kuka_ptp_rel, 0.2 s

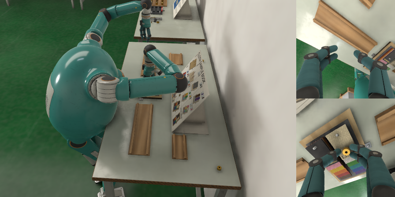R joints 103 33 -69 114 90 -94 -119, 352 26 911, -1 0 -100, -75 -66 1, 20, tips 0 -20 146, 12 18 147, -12 18 146. L joints 80 89 -35 102 -79 109 -46, 450 380 1042, -1 0 -100, 13 -99 0, 40, tips 0 29 145, 12 -28 146, -12 -28 146. Torso joints 431. Base. Camera -58 -1113 1813, 26 72 -64, 94 -33 1

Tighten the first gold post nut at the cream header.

R: PTP_REL {A1 -0.17, A2 -0.06, A3 0.16, A4 0.26, A5 -0.28, A6 0.01, A7 -21.77}
R: GRIP(20.6)
L: GRIP(39.6)
